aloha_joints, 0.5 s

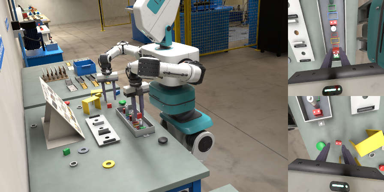R joints 74 89 -73 138 90 -91 -18, 288 -339 913, 0 0 -100, 92 -39 0, 50. L joints 111 18 -101 129 103 -75 15, 268 37 938, 0 0 -100, -100 3 0, 27. Torso joints 344. Base. Camera 851 1341 1606, -40 -84 -37, -89 46 -8
[1.934, 0.322, -1.765, 2.247, 1.801, -1.304, 0.264, 0.21, 1.290, 1.554, -1.275, 2.405, 1.578, -1.586, -0.320, 0.39, 0.344, 0.000, 0.000, 0.000]

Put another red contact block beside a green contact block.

[1.845, 0.281, -1.864, 2.253, 1.647, -1.243, 0.245, 0.12, 1.289, 1.555, -1.276, 2.405, 1.577, -1.585, -0.321, 0.39, 0.345, 0.000, 0.000, 0.000]
